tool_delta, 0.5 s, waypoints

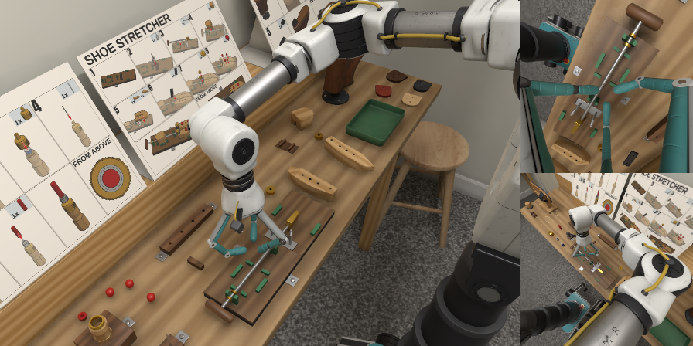R -13 778 561, 13 99 -8, -82 15 55, 28, tips 0 -20 167, 18 10 168, -17 10 167. Base. Camera 835, 0 69 72, 100 0 0

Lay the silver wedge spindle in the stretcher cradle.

R502500478500500500501t500500500i500500500m500500500
